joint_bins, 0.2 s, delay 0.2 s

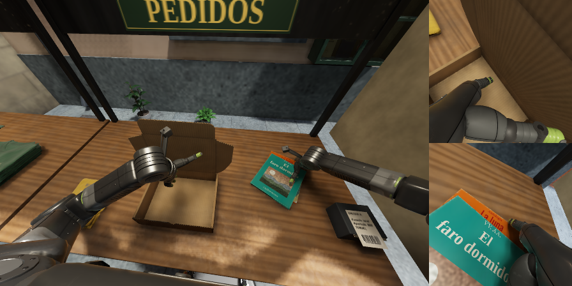R joints 69 53 -97 86 47 -57 81, 513 -343 835, -13 8 -99, 87 -48 -16, 96, tips 15 -37 106, 25 138 103, 6 146 109, -15 138 105, -35 120 90. L joints 30 41 -41 139 39 -106 152, 357 133 990, 31 -66 -69, -26 -75 60, 96, tips 80 10 104, 25 -136 106, 4 -142 112, -16 -136 107, -35 -119 90. Torso joints 370. Base. Camera 73 8 1464, 69 8 -72, 11 -99 0

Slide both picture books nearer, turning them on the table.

128 128 128 128 129 127 129 255 128 128 128 128 127 131 127 124 131 127 126 129 128 128 128 128 128 128 128 128 128 128 254 128 128 128 128 128 128 128 128 128 128 128 128 128 128 128 128 128 128 128
